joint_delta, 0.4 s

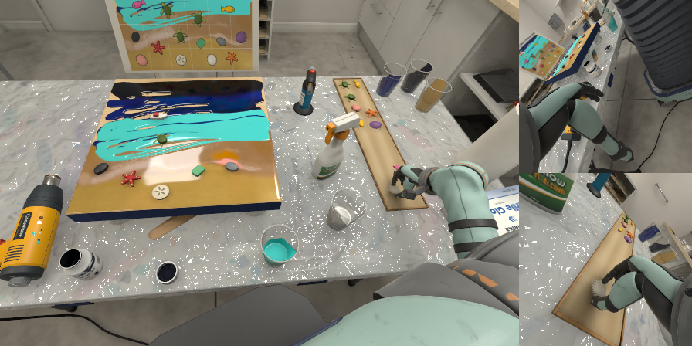R joints -19 26 37 109 59 -78 21, 268 -558 20, -3 1 -100, 90 -44 -4, 16, tips 13 20 104, 13 61 105, 5 37 59. L joints -21 68 21 90 139 -99 -53, 270 518 101, -7 -3 -100, -41 91 0, 81, tips 13 16 100, 18 -95 101, 3 -95 102. Torso joints 256. Base. Head -25 50. Camera 116 -31 611, 49 -27 -83, -42 -91 5

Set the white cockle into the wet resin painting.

R526554482470555395572485t500503499i500497500m500500500 L500500500501500500500500t500500500i500500500 B500500500 E501500
